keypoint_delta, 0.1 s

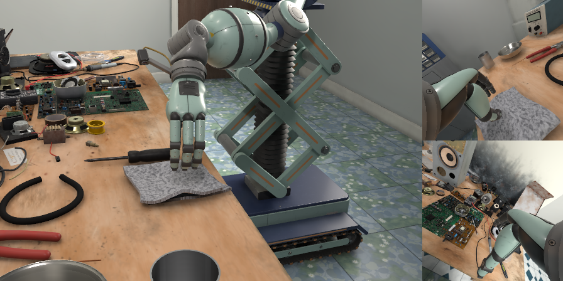R -217 126 1420, 0 100 0, -95 0 -30, 96, tips 15 -12 123, 21 106 124, 4 106 125, -13 107 122. L -50 338 686, -6 98 -17, -15 15 98, 41, tips 15 -19 124, 21 -75 126, 4 -75 125, -13 -75 122. Camera 404, 1 41 91, 100 -2 0

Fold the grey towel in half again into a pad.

R500500500 L508474498508501510493501500t500500500i500500500m501500500r500500500
